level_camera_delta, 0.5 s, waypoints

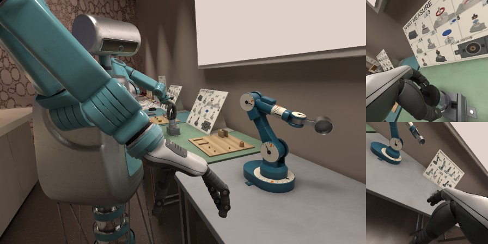R -7 241 341, 0 100 0, 100 0 -2, 96, tips 15 -12 123, 21 106 124, 4 106 125. L -96 296 1422, 0 100 -1, -41 0 -91, 62, tips 15 -8 124, 21 -85 125, 4 -85 126. Base. Camera 1264, -2 23 97, 100 7 0

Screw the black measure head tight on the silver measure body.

R500500500 L500500501501408501489t500494500i500505500m500505500 B500500500
